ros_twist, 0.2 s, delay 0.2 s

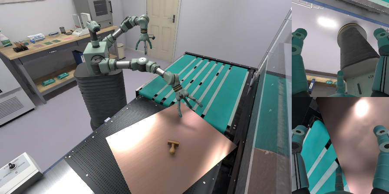R 672 -661 54, 40 -65 -64, -53 41 -74, 142, tips 0 -82 147, 71 41 147, -73 36 147. L 453 -14 235, 0 0 -100, 0 -100 0, 142, tips 0 82 147, 71 -41 147, -71 -41 147. Camera 291 -1271 717, 10 76 -64, 99 -14 -1

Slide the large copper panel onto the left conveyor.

right_twist: {linear: {x: -0.140, y: 0.008, z: 0.001}, angular: {x: 0.01, y: 0.03, z: 0.13}}
right_gripper: {position: 0.142}
right_thumb: {thumb_x: 0.000, thumb_y: 0.000, thumb_z: 0.000}
right_index: {index_x: 0.000, index_y: 0.000, index_z: 0.000}
right_middle: {middle_x: 0.002, middle_y: 0.013, middle_z: 0.003}
left_twist: {linear: {x: 0.000, y: 0.000, z: 0.000}, angular: {x: 0.00, y: 0.00, z: 0.00}}
left_gripper: {position: 0.142}
left_thumb: {thumb_x: 0.000, thumb_y: 0.000, thumb_z: 0.000}
left_index: {index_x: 0.000, index_y: 0.000, index_z: 0.000}
left_middle: {middle_x: 0.000, middle_y: 0.000, middle_z: 0.000}
